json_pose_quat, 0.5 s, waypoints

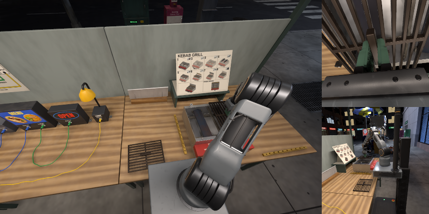R 416 -344 191, 0 1 -100, 1 100 1, 12. Base. Head -8 50. Camera 17 154 802, 64 -9 -77, -14 -99 0
{"arm": {"position": [0.416, -0.344, 0.191], "rotation": [0.001, -0.005, -1.000, -0.003], "gripper": 0.012}, "base": [0.000, 0.000, 0.000], "head": [-0.142, 0.873]}

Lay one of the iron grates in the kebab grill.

{"arm": {"position": [0.417, -0.363, 0.170], "rotation": [0.000, -0.006, -1.000, -0.001], "gripper": 0.000}}
